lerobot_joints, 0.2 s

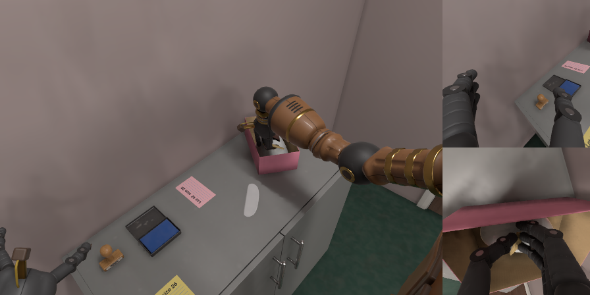R joints 42 17 51 2 -86 24, 685 -465 63, 11 -21 -97, 81 -55 21, 2, tips 0 -7 143, 23 9 145, 0 12 146, -23 9 145. L joints 10 27 109 55 -48 43, 665 256 276, 83 -46 -31, -55 -74 -39, 126, tips 0 76 145, 23 -74 147, 0 -74 147, -23 -74 147. Torso joints 814. Camera 190 206 788, 55 -50 -67, -70 -71 -5
{"right_j1.pos": 42.4, "right_j2.pos": 17.4, "right_j3.pos": 50.6, "right_j4.pos": 1.9, "right_j5.pos": -85.8, "right_j6.pos": 23.6, "right_grip.pos": 2, "right_thumb_x.pos": 0.0, "right_thumb_y.pos": -7.3, "right_thumb_z.pos": 142.9, "right_index_x.pos": 23.0, "right_index_y.pos": 8.7, "right_index_z.pos": 145.2, "right_middle_x.pos": 0.0, "right_middle_y.pos": 12.3, "right_middle_z.pos": 146.5, "right_ring_x.pos": -23.0, "right_ring_y.pos": 8.8, "right_ring_z.pos": 145.4, "left_j1.pos": 9.9, "left_j2.pos": 27.4, "left_j3.pos": 109.2, "left_j4.pos": 55.3, "left_j5.pos": -48.2, "left_j6.pos": 42.7, "left_grip.pos": 100, "left_thumb_x.pos": 0.0, "left_thumb_y.pos": 75.8, "left_thumb_z.pos": 144.9, "left_index_x.pos": 23.0, "left_index_y.pos": -74.1, "left_index_z.pos": 146.5, "left_middle_x.pos": 0.0, "left_middle_y.pos": -74.1, "left_middle_z.pos": 146.5, "left_ring_x.pos": -23.0, "left_ring_y.pos": -74.1, "left_ring_z.pos": 146.5, "t1.pos": 814.1}

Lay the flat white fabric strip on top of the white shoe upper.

{"right_j1.pos": 42.4, "right_j2.pos": 17.2, "right_j3.pos": 49.4, "right_j4.pos": 1.8, "right_j5.pos": -84.5, "right_j6.pos": 23.7, "right_grip.pos": 0, "right_thumb_x.pos": 0.0, "right_thumb_y.pos": -4.4, "right_thumb_z.pos": 142.4, "right_index_x.pos": 23.0, "right_index_y.pos": 8.0, "right_index_z.pos": 145.1, "right_middle_x.pos": 0.0, "right_middle_y.pos": 7.9, "right_middle_z.pos": 145.1, "right_ring_x.pos": -23.0, "right_ring_y.pos": 8.2, "right_ring_z.pos": 145.4, "left_j1.pos": 9.8, "left_j2.pos": 27.4, "left_j3.pos": 109.2, "left_j4.pos": 55.2, "left_j5.pos": -48.2, "left_j6.pos": 42.7, "left_grip.pos": 100, "left_thumb_x.pos": 0.0, "left_thumb_y.pos": 75.8, "left_thumb_z.pos": 144.9, "left_index_x.pos": 23.0, "left_index_y.pos": -74.1, "left_index_z.pos": 146.5, "left_middle_x.pos": 0.0, "left_middle_y.pos": -74.1, "left_middle_z.pos": 146.5, "left_ring_x.pos": -23.0, "left_ring_y.pos": -74.1, "left_ring_z.pos": 146.5, "t1.pos": 814.1}
